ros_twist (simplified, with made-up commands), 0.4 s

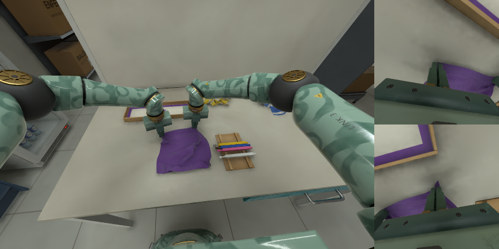R 587 -86 817, 0 0 -100, 1 -100 0, 2. L 549 81 817, 0 -1 -100, 25 -97 1, 2. Base. Head -6 49. Camera 171 -8 1308, 66 -6 -75, -10 -100 0

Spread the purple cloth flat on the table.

right_twist: {linear: {x: -0.028, y: 0.025, z: 0.079}, angular: {x: -0.01, y: 0.02, z: -0.02}}
right_gripper: {position: 0.000}
left_twist: {linear: {x: -0.006, y: 0.029, z: 0.079}, angular: {x: 0.01, y: -0.01, z: -0.15}}
left_gripper: {position: 0.000}
cmd_vel: {linear: {x: 0.000, y: 0.000}, angular: {z: 0.000}}
head: {pan: 0.00, tilt: 0.00}
